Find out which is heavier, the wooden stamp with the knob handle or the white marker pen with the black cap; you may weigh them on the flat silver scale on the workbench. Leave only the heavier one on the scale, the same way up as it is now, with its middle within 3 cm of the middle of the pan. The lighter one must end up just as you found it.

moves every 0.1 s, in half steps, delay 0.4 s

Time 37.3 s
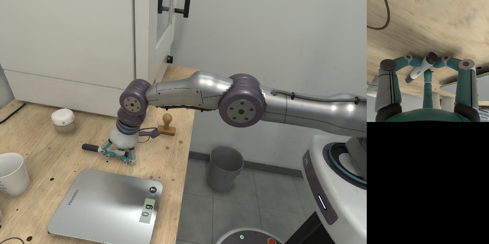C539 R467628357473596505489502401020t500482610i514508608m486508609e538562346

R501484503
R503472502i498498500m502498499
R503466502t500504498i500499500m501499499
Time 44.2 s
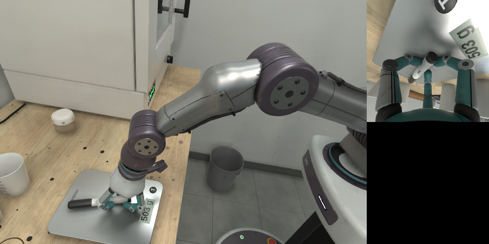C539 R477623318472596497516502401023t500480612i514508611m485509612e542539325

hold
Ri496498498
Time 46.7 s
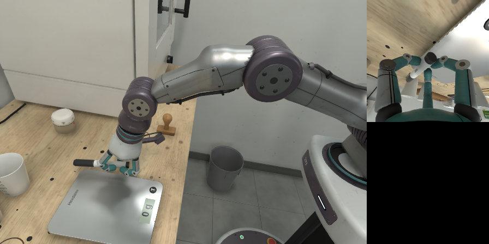C539 R471616343473596502499502400016t500480612i510506609m489507609e541541338

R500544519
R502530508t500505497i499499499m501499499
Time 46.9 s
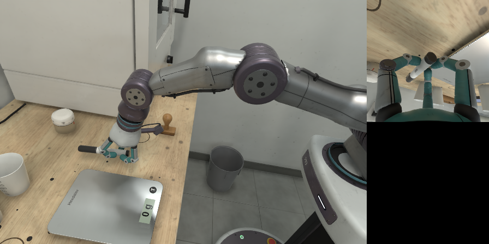C539 R469619353473596504492502400016t500480612i510506609m489507609e540548343

Rm501499499
R502504501
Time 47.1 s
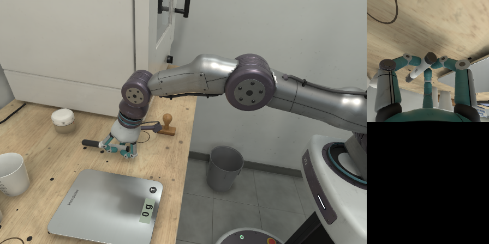C539 R468624358473596505489502401016t500480612i510506609m489507609e539555346

R502502501t500506497i498499499m502499499
hold
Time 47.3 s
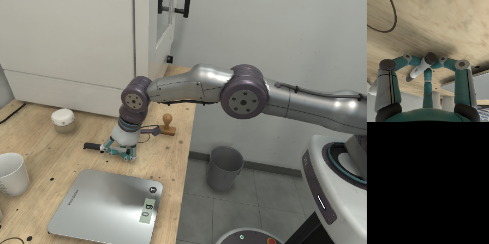C539 R468628358473596505489502401016t500480612i510506609m489507609e539558346

Rt500507497i497498499m503498498
Rt500503498i498499499m501499499
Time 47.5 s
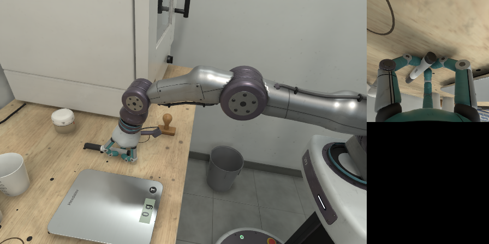C539 R468628359473596505489502401016t500480611i510506609m489507609e539559346

Rt500499500i500500499m500500501
Rt500498500i502501500m498501500
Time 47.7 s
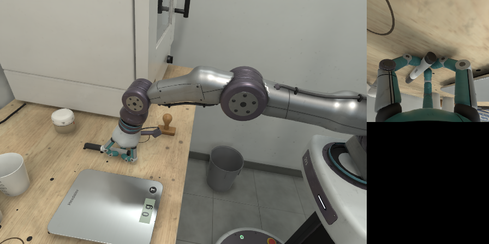C539 R468628359473596505489502401016t500480611i510506609m489507609e539559346

Rt500496500i504502500m496502500
Rt500493501i510506502m492505501
Ri513507503m492505501
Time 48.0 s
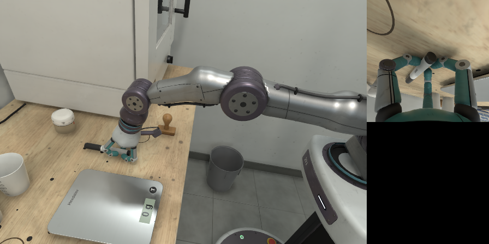C539 R468628358473596505489502401017t500479612i510506608m489507609e539559346

Rt500499500i514508504
Rt500502499i513507504m496502501
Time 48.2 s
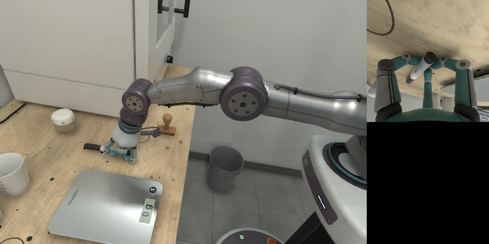C539 R468628359473596505489502401019t500477612i510506608m487507609e539559346

Ri511506504
Ri510506504
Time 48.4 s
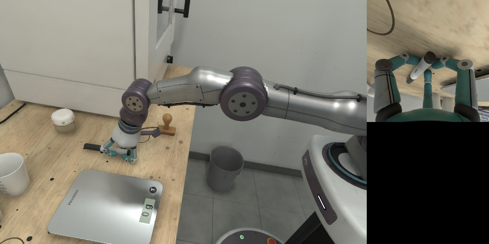C539 R468628359473596505489502401029t500473612i515508608m483510610e539559346

Ri510506504
Ri510506505
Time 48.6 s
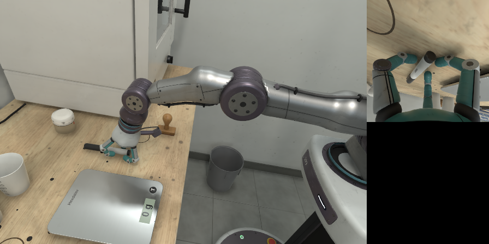C539 R468627359473596505489502401034t500474612i519511609m480512610e539559346

hold
R502504501
R502502501i509505506
R502500501
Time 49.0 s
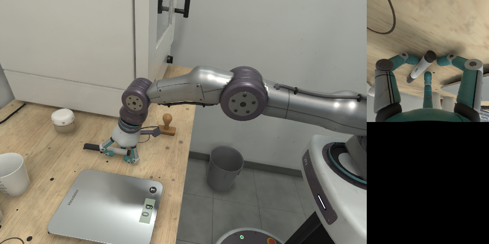C539 R468627359473596505489502401036t500475611i521512609m479512611e539559346

hold
R503502499
R503502499i507504504
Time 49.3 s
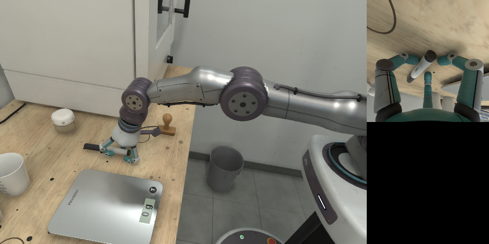C539 R468627359473596505489502401036t500475611i522513610m479512611e539559346

hold
Ri506503504
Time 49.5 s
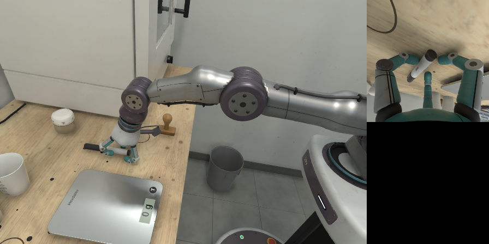C539 R468627359473596505489502401037t500475611i523513611m479512611e539559346

hold
Ri505503503
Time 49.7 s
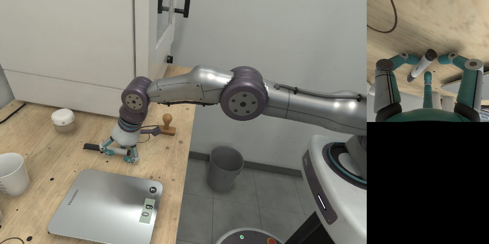C539 R468626359473596505489502401037t500475611i523514612m479512611e539558346

Ri505503503
R503504499i504502502
R502504497
R502504494
Ri504502502
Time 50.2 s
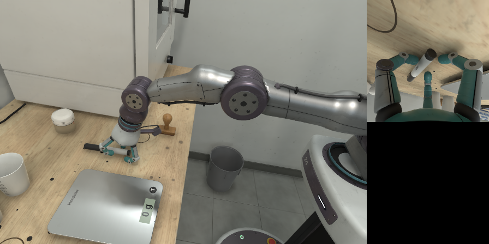C539 R468626359473596505489502401037t500475611i523513612m479512611e539558346

R500502496
R500502496i503502502
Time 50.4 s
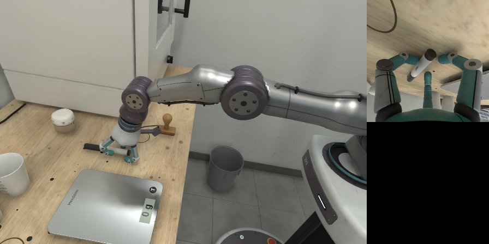C539 R468626358473596505489502401037t500475611i523513612m479512611e539558346

hold
hold
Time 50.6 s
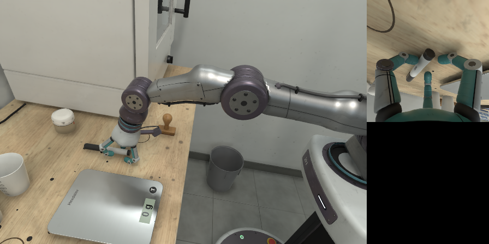C539 R468626358473596505489502401037t500475611i523513612m479512611e539558346

R501502503
R501502506i503501501
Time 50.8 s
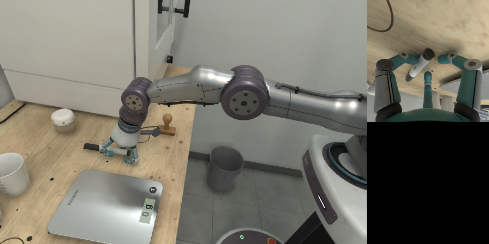C539 R468627357473596505489502401037t500475611i522513612m479512611e538558346

hold
R501502506i502501501
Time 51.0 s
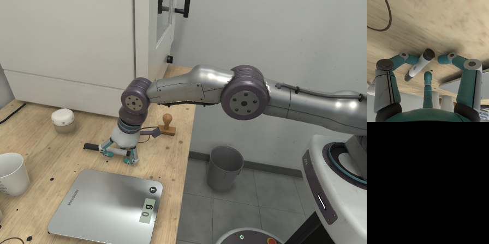C539 R468627357473596505489502401037t500475611i522513612m479512611e538558346

Ri501501501
hold
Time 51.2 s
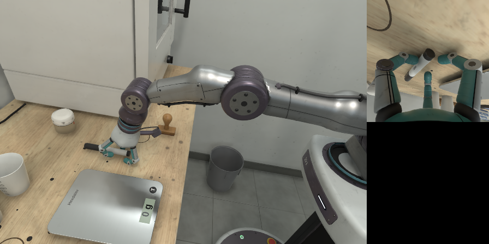C539 R468626357473596505489502401037t500475611i523513612m479512611e538558346

Ri500500501
hold
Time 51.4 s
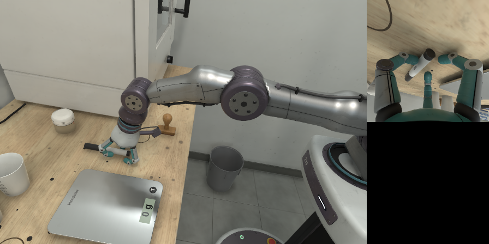C539 R468627357473596505489502401037t500475611i523513612m479512611e538558346

Ri499500501
R503498502
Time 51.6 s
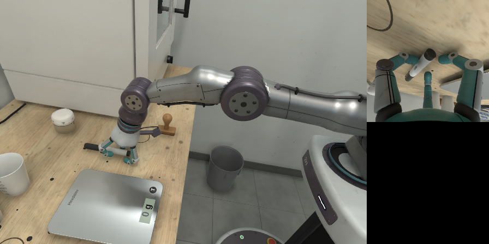C539 R468627358473596505489502401037t500475611i523513612m479512611e538558346

R503492502i499499500
R501484498
R502480494
R502482489
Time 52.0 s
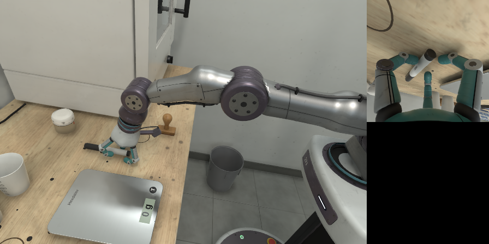C539 R468627358473596505489502401037t500475611i522513612m479512611e539558346

R501490487499500502500i499500499
R500498488
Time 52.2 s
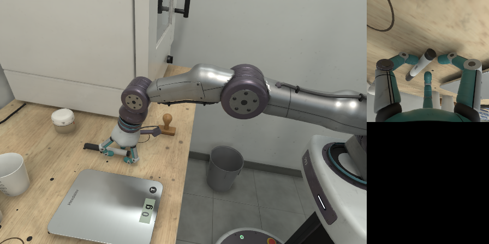C539 R468625358473596505489502401037t500475611i522513612m479512611e539557346

R500504493
R502506497
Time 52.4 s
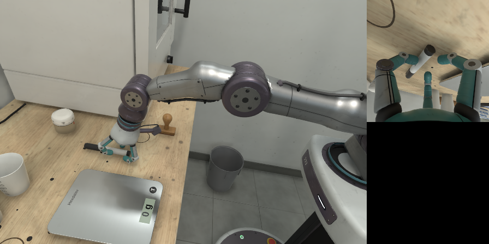C539 R468624356473596505489502401036t500475611i522513612m479512611e539555345

R503506499
R503504499
